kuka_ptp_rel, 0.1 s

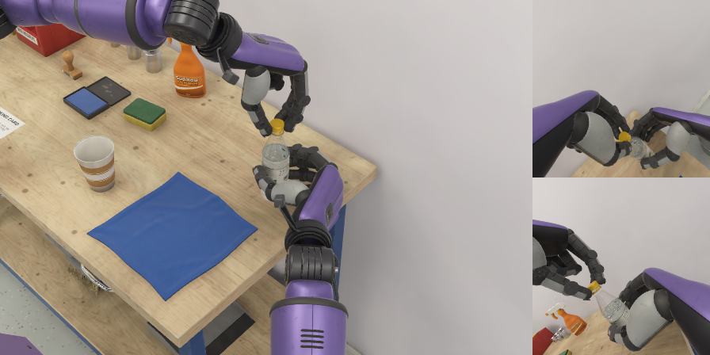R joints 39 40 -37 106 58 -28 76, 862 -133 998, 17 96 -24, 99 -17 2, 52, tips 27 43 217, 37 121 219, 8 121 219, -22 119 213, -48 122 191. L joints 107 5 -87 75 70 -76 59, 862 -133 1121, 0 -3 -100, -97 26 -1, 18, tips 26 -59 217, 41 -105 219, 10 -103 218, -17 -71 105, -37 -71 95. Torso joints 404. Camera -6 -927 2129, 51 49 -71, 68 -73 -1

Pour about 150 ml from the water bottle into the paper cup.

R: PTP_REL {A1 -0.11, A2 0.00, A3 -0.06, A4 -0.06, A5 0.01, A6 0.13, A7 -0.09}
R: GRIP(37.1)
L: PTP_REL {A1 0.87, A2 -2.72, A3 -1.32, A4 -2.41, A5 -0.50, A6 -4.57, A7 8.25}
L: GRIP(3.9)
SET_torso({t1 1.5})
